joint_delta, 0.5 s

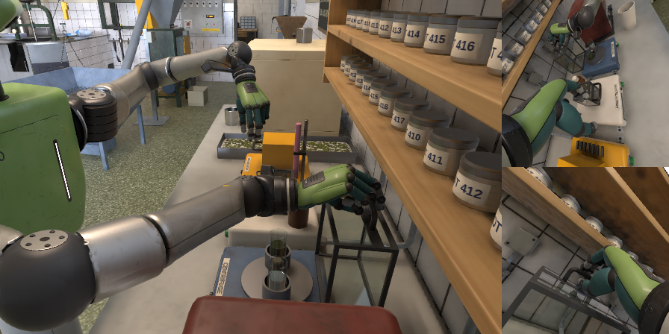R joints 89 -3 -100 76 -10 -63 104, 686 206 259, 81 25 -53, 50 16 85, 4, tips 16 35 124, 24 54 126, 6 53 125, -10 41 66, -21 39 60. L joints 81 110 -65 110 124 -77 -43, 334 484 255, 0 -1 -100, -70 71 -1, 54, tips 15 -12 125, 23 -81 125, 7 -81 126, -10 -40 66, -21 -39 60. Camera 685 -358 577, -34 84 -43, 93 38 0

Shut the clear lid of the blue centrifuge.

R486514524527490493475496t499506500i500495499m500498500r500500499l500500500 L500501500501500500501501t500500500i500500500m500500500r500500499l500500500
